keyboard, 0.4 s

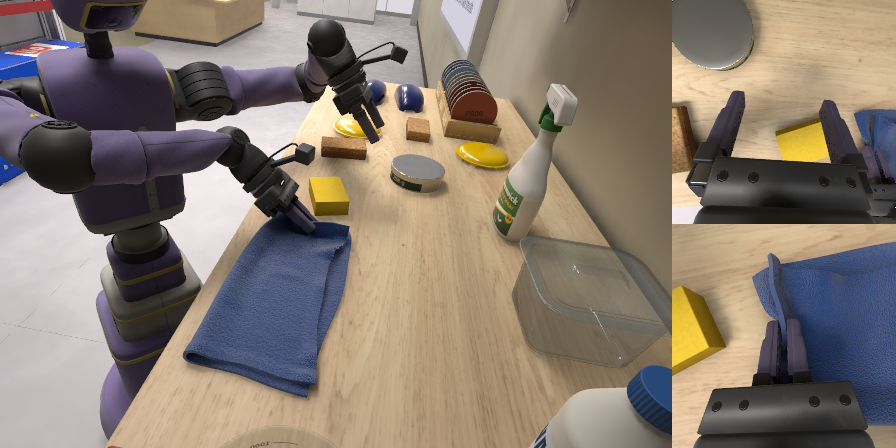R -9 393 543, 74 65 -16, -20 0 -98, 6. L 102 276 702, 59 80 -13, -21 0 -98, 68. Camera 423, 6 58 81, 100 -10 0

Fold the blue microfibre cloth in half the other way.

R> a7 r34 s35 i17 q1 j1
